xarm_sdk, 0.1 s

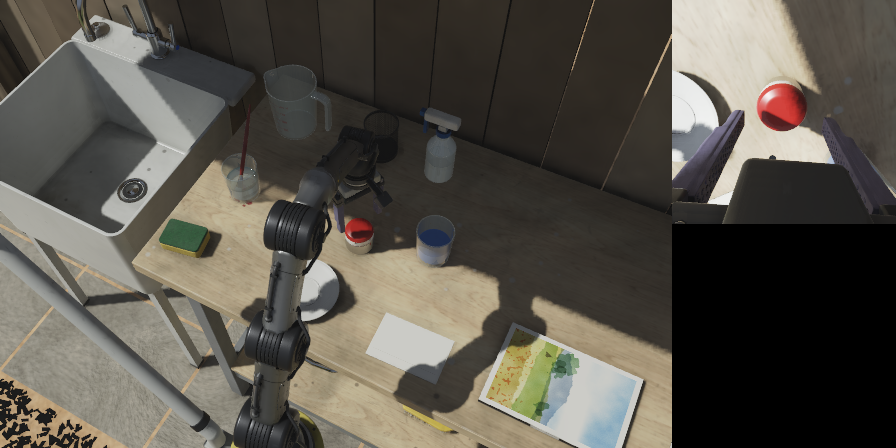R 475 74 99, 1 0 -100, 86 -51 1, 78. Camera -235 -322 1293, 47 30 -83, 48 -88 -5
arm.set_servo_cartesian([475.1, 73.5, 99.3, 179.5, -0.2, 59.2])
arm.set_gripper_position(826)

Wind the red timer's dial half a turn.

arm.set_servo_cartesian([474.7, 73.9, 96.2, 179.5, -0.2, 59.2])
